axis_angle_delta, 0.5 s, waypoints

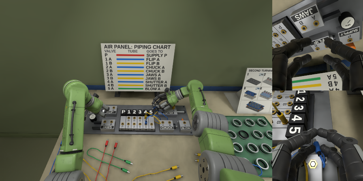R 639 -123 68, -1 80 -60, 100 1 0, 0, tips 19 -6 146, 18 6 146, -18 12 148, -18 -12 147. L 535 190 149, 31 -15 -94, 42 91 0, 22, tips 18 19 147, 18 -19 146, -18 -19 146, -18 19 146. Base. Head 0 46. Camera 115 1 743, 70 0 -72, 0 -100 0

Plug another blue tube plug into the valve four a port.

right position: -0.2 0.0 0.6; rotation: -0.80 -0.60 0.01 0.6; gripper: 0.0; thumb: 0.0 0.3 -0.1; index: 0.0 -0.4 -0.2; middle: 0.0 -0.8 -0.3; ring: 0.0 0.7 -0.3
left position: 0.0 0.0 0.0; gripper: 2.2; thumb: 0.0 0.0 0.0; index: 0.0 -0.1 0.0; middle: 0.0 -0.1 0.0; ring: 0.0 0.0 0.0
base: 0.0 0.0 0.0
